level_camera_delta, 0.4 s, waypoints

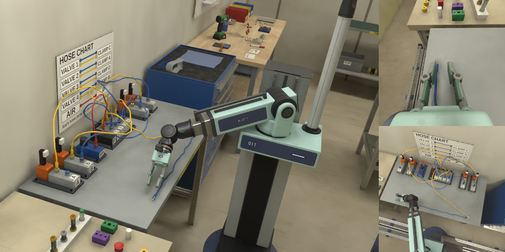R -30 968 1319, -19 58 -79, -97 0 24, 26. Base. Camera 1020, 6 46 88, 99 -12 0

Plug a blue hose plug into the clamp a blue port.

R514532476500502500500 B500500500
